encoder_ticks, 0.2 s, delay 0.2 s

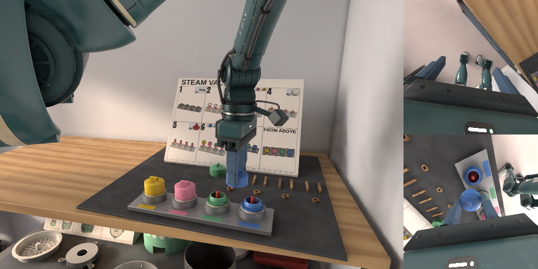R joints 14 128 -56 119 -65 44 -53, 230 -523 915, 0 0 -100, -73 68 0, 44. L joints 98 37 -79 111 -78 103 -105, 398 124 1057, 0 0 -100, 0 -100 0, 110. Torso joints 380. Base. Camera -245 -308 1141, 93 -27 -26, -28 -96 -1
2213,3507,1413,3397,1309,2550,1443,44,3163,2472,1152,3308,1160,3215,858,110,380,0,0,2048

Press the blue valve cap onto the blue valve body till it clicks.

2272,3546,1301,3400,1337,2525,1350,33,3163,2472,1152,3308,1160,3216,858,110,380,0,0,2048
